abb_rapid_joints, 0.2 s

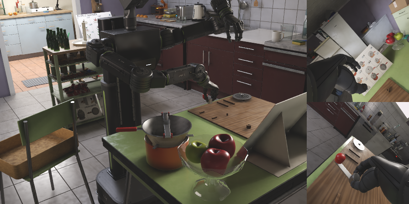R joints 72 -8 -90 82 66 -53 9, 383 257 73, 0 1 -100, 12 99 1, 17, tips 13 24 104, 20 54 105, 5 53 105, -8 34 49, -18 34 44. L joints 115 67 -82 113 80 -73 39, 522 259 399, 25 -5 -97, -95 17 -26, 42, tips 12 -12 104, 20 -66 105, 5 -67 105, -8 -34 55, -18 -33 50. Torso joints 651. Camera 1502 -818 671, -78 51 -37, 56 83 -4
T_ROB_R: MoveAbsJ [71.8,-8.5,-89.7,81.8,66.2,-52.9,8.7], vmax, fine, tool0;
T_ROB_R: g_MoveTo 16.6;
T_ROB_R: Set_thumb [12.9,24.3,104.1];
T_ROB_R: Set_index [19.6,54.0,105.1];
T_ROB_R: Set_middle [5.3,53.0,104.8];
T_ROB_R: Set_ring [-7.9,33.7,48.8];
T_ROB_R: Set_little [-17.8,33.6,43.9];
T_ROB_L: MoveAbsJ [114.8,66.9,-81.5,112.8,79.8,-73.2,39.1], vmax, fine, tool0;
T_ROB_L: g_MoveTo 41.8;
T_ROB_L: Set_thumb [12.5,-12.0,104.4];
T_ROB_L: Set_index [20.3,-66.3,104.9];
T_ROB_L: Set_middle [5.4,-66.5,105.1];
T_ROB_L: Set_ring [-8.4,-33.8,55.1];
T_ROB_L: Set_little [-18.2,-32.6,50.1];
Set_torso [650.6];

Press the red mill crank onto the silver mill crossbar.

T_ROB_R: MoveAbsJ [74.3,1.9,-86.8,92.8,62.1,-57.3,21.2], vmax, fine, tool0;
T_ROB_R: g_MoveTo 1.7;
T_ROB_R: Set_thumb [13.9,39.3,99.6];
T_ROB_R: Set_index [18.6,45.5,102.6];
T_ROB_R: Set_middle [5.2,47.0,102.8];
T_ROB_R: Set_ring [-7.9,34.2,48.0];
T_ROB_R: Set_little [-17.5,33.6,43.8];
T_ROB_L: g_MoveTo 41.9;
T_ROB_L: Set_middle [5.4,-66.4,105.1];
T_ROB_L: Set_ring [-8.3,-33.6,54.4];
T_ROB_L: Set_little [-18.0,-32.6,50.1];
